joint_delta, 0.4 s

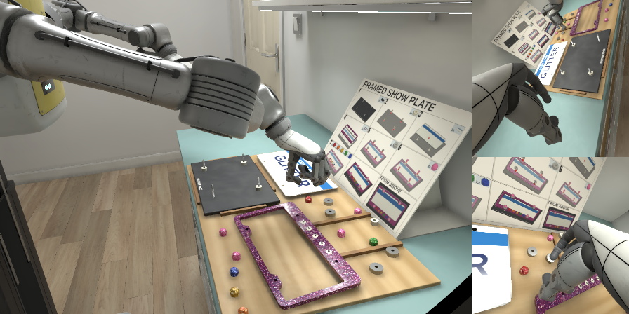R joints 67 33 -90 96 37 -87 123, 677 -102 73, 0 0 -100, 81 -58 0, 14, tips 16 29 122, 18 72 124, 7 47 80, -11 44 71. L joints -19 93 4 138 82 -40 -2, 430 387 211, 0 0 -100, -71 70 0, 14, tips 16 -29 122, 18 -72 123, 7 -47 80, -11 -43 72. Torso joints 791. Base. Camera 364 -862 500, 17 91 -39, 98 -21 -7

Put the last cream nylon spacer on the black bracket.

R500479528349556492532500t500500500i500500500m500500500r500500500 L498501503500502500500501t500500500i500500500m500500501r500500500 T499
